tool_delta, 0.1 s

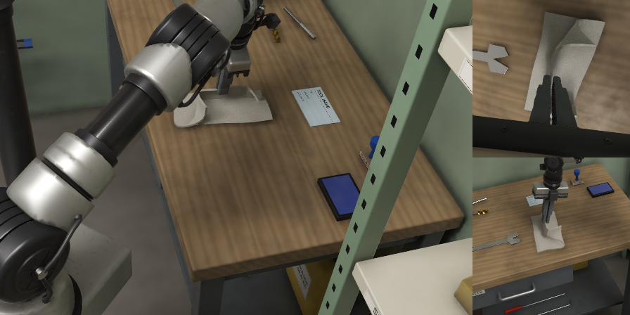R 60 980 1155, -6 97 22, 28 23 -93, 4. Camera 1868, 7 72 69, 100 -9 0

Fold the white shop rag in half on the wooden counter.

R500500500500500500540
